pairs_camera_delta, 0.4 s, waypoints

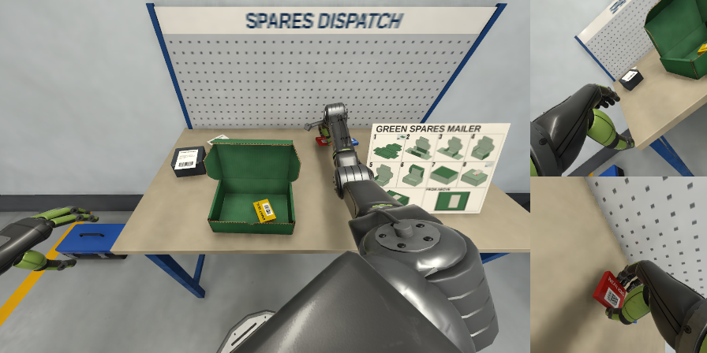R 297 -182 857, 37 61 70, -14 -71 69, 51, tips 15 13 124, 21 79 125, 5 79 126, -13 71 121, -27 73 109. L -415 142 396, 8 34 94, -16 93 -32, 80, tips 15 1 124, 21 -94 125, 4 -94 126, -13 -95 122, -27 -96 107. Base. Head -35 45. Camera 531, 0 -70 -71

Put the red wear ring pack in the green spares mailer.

R: position x=-15 y=-4 z=-22 rotation rx=-0.1 ry=-0.7 rz=+0.7 grip=-15 thumb thumb_x=+2 thumb_y=+28 thumb_z=-6 index index_x=-1 index_y=-17 index_z=-3 middle middle_x=+0 middle_y=-12 middle_z=-3 ring ring_x=+0 ring_y=-1 ring_z=+0 little little_x=+0 little_y=+0 little_z=+0 | L: position x=+0 y=+0 z=+0 rotation rx=+0.0 ry=+0.0 rz=+0.0 grip=-1 thumb thumb_x=+0 thumb_y=+0 thumb_z=+0 index index_x=+0 index_y=+0 index_z=+0 middle middle_x=+0 middle_y=+0 middle_z=+0 ring ring_x=+0 ring_y=+0 ring_z=+0 little little_x=+0 little_y=+0 little_z=+0 | base forward=+0 left=+0 turn_left=+0.0 | head pan=+0.1 tilt=+0.0
